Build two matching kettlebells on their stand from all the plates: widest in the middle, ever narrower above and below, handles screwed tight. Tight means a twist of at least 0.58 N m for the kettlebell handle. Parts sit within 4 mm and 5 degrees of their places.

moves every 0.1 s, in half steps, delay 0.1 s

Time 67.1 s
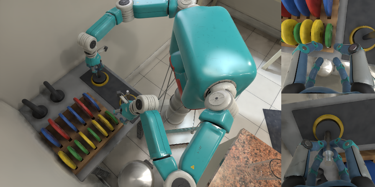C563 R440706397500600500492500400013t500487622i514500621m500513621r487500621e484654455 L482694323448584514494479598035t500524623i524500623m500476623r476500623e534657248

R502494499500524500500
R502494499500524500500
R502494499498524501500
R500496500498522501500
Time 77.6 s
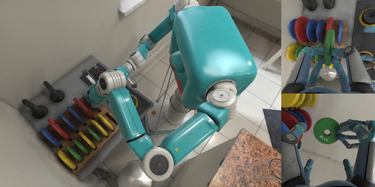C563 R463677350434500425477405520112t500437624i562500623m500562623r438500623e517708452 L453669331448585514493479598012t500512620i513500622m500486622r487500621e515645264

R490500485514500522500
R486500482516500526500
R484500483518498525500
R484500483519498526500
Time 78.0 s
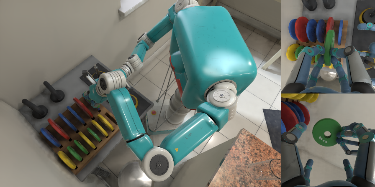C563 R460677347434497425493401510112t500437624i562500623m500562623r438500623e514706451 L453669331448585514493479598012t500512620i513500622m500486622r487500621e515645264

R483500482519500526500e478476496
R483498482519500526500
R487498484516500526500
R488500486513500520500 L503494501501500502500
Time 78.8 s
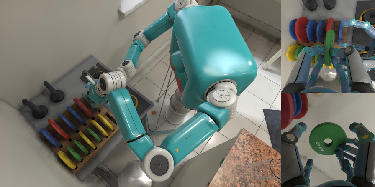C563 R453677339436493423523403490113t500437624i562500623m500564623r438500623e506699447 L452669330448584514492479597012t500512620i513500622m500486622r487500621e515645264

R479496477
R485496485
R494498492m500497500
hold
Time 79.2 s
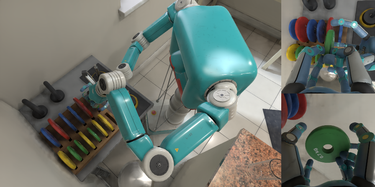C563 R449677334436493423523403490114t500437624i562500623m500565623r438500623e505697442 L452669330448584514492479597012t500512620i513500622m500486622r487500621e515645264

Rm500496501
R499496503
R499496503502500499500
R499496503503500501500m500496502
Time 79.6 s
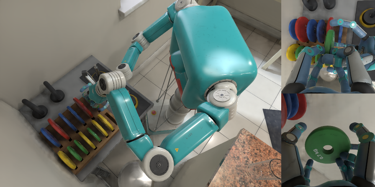C563 R449677334436493423523403490114t500437624i562500623m500564622r438500623e505697442 L452669330448584514492479597012t500512620i513500622m500486622r487500621e515645264

R501496502504500503500
R502496504508498507500m500495502
R504496507513498511500t500502500i498500500m500495501r502500500
R511496517513498511500t500505500i492500501m500492501r508500501
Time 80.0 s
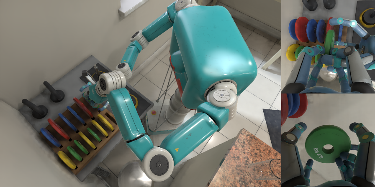C563 R449677334437494423527405486112t500437624i562500623m500563624r438500623e504695443 L452669331448584514492479598012t500512620i513500622m500486622r487500621e515645264

R521496527508500507500t500502499i499500500m500499499r502500500
R532496539t500505501i491500501m500493501r508500501
R538498545497498499500t500499499i503500499m500503499r497500499e509510550
R527498533491498491500t500498500i503500500
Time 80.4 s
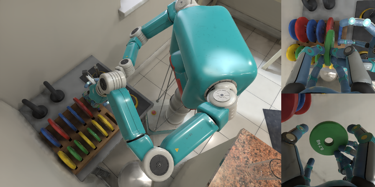C563 R454677341437495422531407481102t500442624i556500624m500557624r444500624e502694450 L452669331448584514493479598012t500512620i513500622m500486622r487500621e515645264

R513496516486498482500m500504499
R507496505481498478500t500499500i502500500r498500500
R505494504481498476500
R505496504480498475500
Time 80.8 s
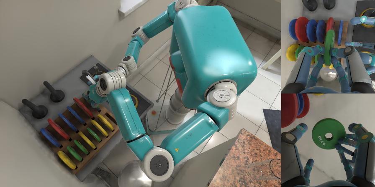C563 R456677345438495422519402492108t500439623i560500623m500561623r439500623e505697454 L452669331448584514493479598012t500512620i513500622m500486622r487500621e515645264

R504496503478498476500
R504498500480498475500
R502496499480498475500
R502498495480500475500
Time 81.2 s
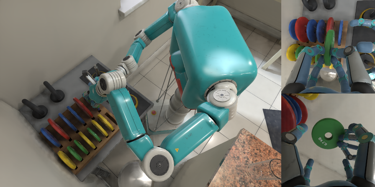C563 R456677345438495422499400507107t500440623i560500623m500561623r439500623e509701453 L452669331448584514493479598012t500512620i513500622m500486622r487500621e515645264

R501500493481500476500
R499500494481498478500
R498496492483498482500
R491496482490500490500
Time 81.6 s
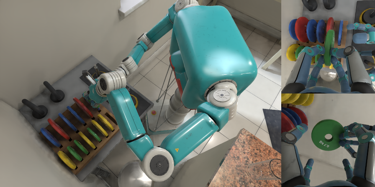C563 R455678344438495422481404521107t500440623i560500623m500561623r439500623e513704449 L452669331448584514493479598012t500512620i513500622m500486622r487500621e515645264

R480496472
R477494465
R476494468500500500500
R480494475
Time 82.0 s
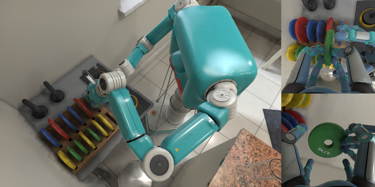C563 R451678337437494422479405524107t500440623i560500623m500561623r439500623e512703442 L452669331448584514493479598012t500512620i513500622m500486622r487500621e515645264

R486494482
R495496491
hold
hold
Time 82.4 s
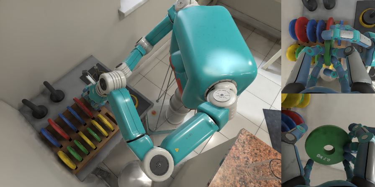C563 R448677334437494422478405524107t500440623i560500623m500561623r439500623e511701438 L452669331448584514493479598012t500512620i513500622m500486622r487500621e515645264

R503496501
Rt500505500i497500500m500496500r504500500
Rt500506500i496500500m500495500r505500500
Ri496500500m500495500r505500500
Ri496500500m500495500r505500500
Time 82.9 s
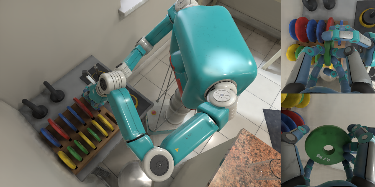C563 R448677334437494422478405524099t500444623i558500623m500557623r443500623e510701438 L452669331448584514493479598012t500512620i513500622m500486622r487500621e515645264

Ri496500500m500495500r505500500
Rt500501500i496500500m500495500r505500500
Rt500502500i495500500m500495500r505500500
Rt500503500i495500500m500495500r505500500
R503496501t500503500i501500500m500499500r505500500
Rt500499500i499500500m500498500r501500500
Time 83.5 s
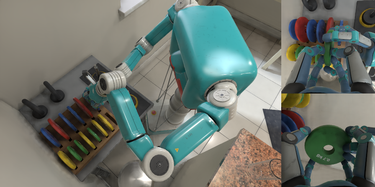C563 R448677334437494422478405524090t500447623i553500623m500551623r449500623e510701438 L452669331448584514493479598012t500512620i513500622m500486622r487500621e515645264

Rt500510500i483500499m500483499r516500499
Rt500522498i466500495m500467494r532500494
Rt500530495i457500489m500458488r542500488
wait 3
Rt500528495
hold
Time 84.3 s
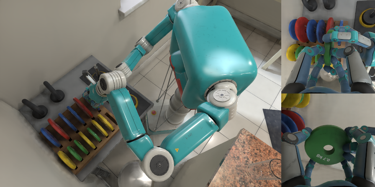C563 R448677334437495422478405524086t500449623i551500623m500549623r452500623e510701438 L452669331448584514493479598012t500512620i513500622m500486622r487500621e515645264

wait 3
L503496501t500485490i474500480m500527480r526500481
Lt500494497i486500491m500515491r514500492
R504496500 Lt500505502i502500499m500499499r498500500
Lt500510503i509500501m500493501r492500502
Lt500511504i510500502m500492502r490500503
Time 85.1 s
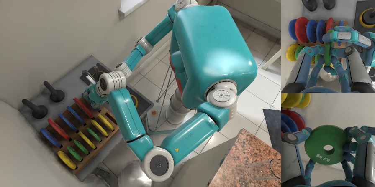C563 R448678334437495422478405524086t500449623i551500623m500549623r451500623e511701438 L452669331448584514493479597013t500512620i513500621m500486622r487500621e515646264

Lt500509502i509500502m500493502r492500502
Lt500503501i503500501m500497501r497500501
Lt500499500
Li499500500
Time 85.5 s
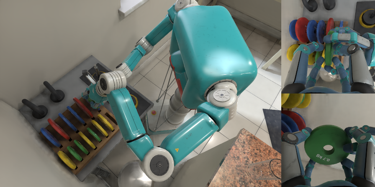C563 R448678334437495422478405524086t500449623i551500623m500548623r451500623e511701438 L452668331448584514493479597032t500524624i522500623m500478623r478500624e515645264

hold
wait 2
L504494500r501500500
L508486498
L512478496
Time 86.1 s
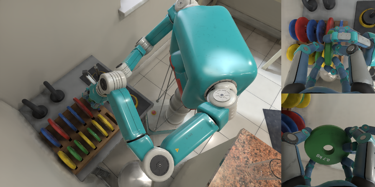C563 R448678334437495422478405524086t500449623i551500623m500548623r451500623e511701438 L453668331448584514493479597030t500521624i522500623m500478623r478500624e515645264

L514474492
L517470493
L518468495
L522466495t500503500i503500500m500498500r497500500
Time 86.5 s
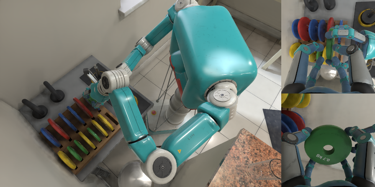C563 R448678334437495422478405524086t500449623i551500623m500548623r451500623e511701438 L455663329448584514493479597030t500521624i522500623m500478623r479500624e516643262

L528462497
L527464499m500498500
L521472500i501500500
R503494501 L512482501
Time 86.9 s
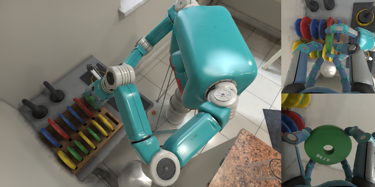C563 R448678334437495422478405524086t500449623i551500623m500548623r451500623e511701438 L460656328448584514493479597034t500524624i524500623m500476623r476500624e517639261

hold
L504496500
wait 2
R503494505501500497500
R501494511504500495500
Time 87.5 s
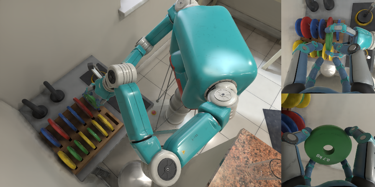C563 R448678334437495422478405524086t500449623i551500623m500548623r451500623e511701438 L461655328448584514493479597035t500524624i524500623m500476623r476500624e518638261

R500494518509500491500
R500494525514500488500e461468537
R499494532518502483500
R497494538521502480500
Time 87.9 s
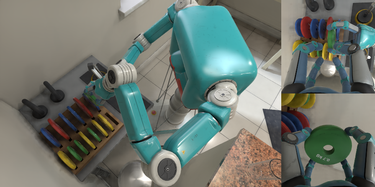C563 R448678337437504422472406518086t500449623i551500623m500548623r451500623e506697443 L461655328448584514493479597035t500524624i524500623m500476623r476500624e518638261

R497494538523502479500 L505502497
R496494539523502479500 L511510492
R496494539523502479500 L517524482499502498500
R497492540521502480500 L524534473501502497500
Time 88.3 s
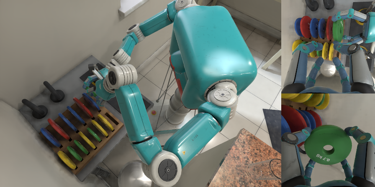C563 R447679346438527426458410503086t500449623i551500623m500548623r451500623e497688451 L462656328448584514493479597035t500524624i524500623m500476623r476500624e519639260

R498492539521502480500 L529544469
R497494538523502479500e476450522 L531550465504502498500
R496494539523502479500 L529556466
R494496540521502480500 L523558472504502498500
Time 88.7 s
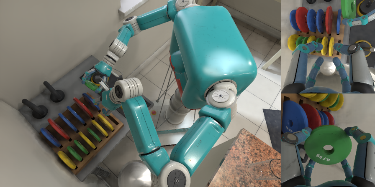C563 R446679354443548433444418489086t500449623i551500623m500548623r451500623e492678456 L467666321449585516494478597035t500524624i524500623m500476623r476500624e526644252

R496498539521502480500 L514558479
R497498540523502479500 L507556483
R497498540523502479500 L499558489
R496498543521502480500 L494558497
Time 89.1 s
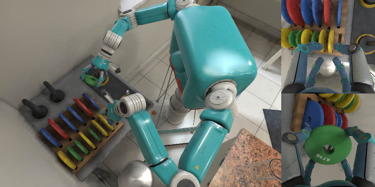C563 R444680363452567444431431477086t500449623i551500623m500548623r451500623e488669458 L470680316450585518494477597035t500524624i524500623m500476623r476500624e534650247

R495500546521502480500 L489558501
R495502546523502479500 L486556503
R496500543523502479500 L487554505500502500500
R496502543521502480500 L490548503
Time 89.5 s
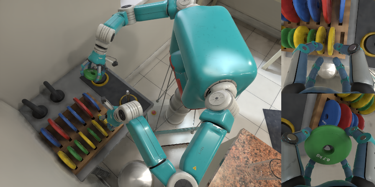C563 R443682373463582457421448468086t500449623i551500623m500548623r451500623e486663459 L467693316451585518495477597035t500524624i524500623m500476623r476500624e535658247

R496504543521502480500 L494534501500500500500
R496504543523502479500 L496520500
R496502543523502479500
R496504543523502479500 L503500501
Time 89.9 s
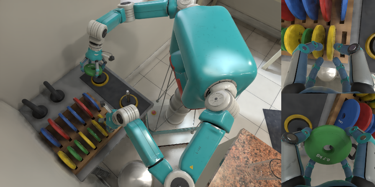C563 R442685382476593472414466462086t500449623i551500623m500548623r451500623e485658459 L465701316451585518495477597035t500524624i524500623m500476623r476500624e535662249

R496504543523502479500
R495504541523502479500
R495502537520502482500
R497504533517500484500
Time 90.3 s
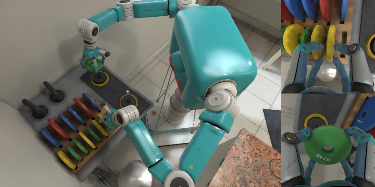C563 R440687392492599488410488459086t500449623i551500623m500549623r451500623e484654456 L465702316451585518495477597035t500524624i524500623m500476623r476500624e535663249

R501508522512500489500
R500512513508502494500
R501514506
R502512504
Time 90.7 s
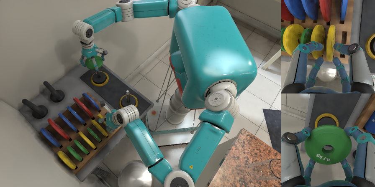C563 R440691397501600498409500459086t500449623i551500623m500549623r451500623e484653453 L465702316451585518495477597035t500524624i524500623m500476623r476500624e535663249

R503504501
hold
hold
hold
